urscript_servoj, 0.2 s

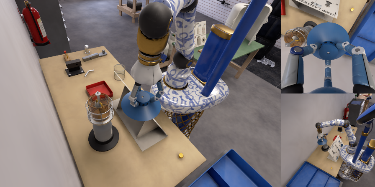R joints -7 18 37 79 -11 86 -47, 434 252 463, 0 -1 -100, 0 100 -1, 49, tips 0 -31 146, 28 17 146, -29 16 146. Torso joints 593. Base. Camera 616 558 839, -35 -61 -71, -91 40 10
servoj([-0.1149, 0.3215, 0.6455, 1.3873, -0.1973, 1.4982, -0.8240])
rq_move(168)
set_thumb([0.000, -0.031, 0.146])
set_index([0.028, 0.017, 0.146])
set_middle([-0.029, 0.016, 0.146])
set_torso([0.593])
set_base([0.000, 0.000, 0.0000])

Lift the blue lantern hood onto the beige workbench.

servoj([-0.1875, 0.3171, 0.6660, 1.4134, -0.1953, 1.4798, -0.7277])
rq_move(194)
set_thumb([0.000, -0.017, 0.141])
set_index([0.009, 0.006, 0.139])
set_middle([-0.009, 0.005, 0.139])
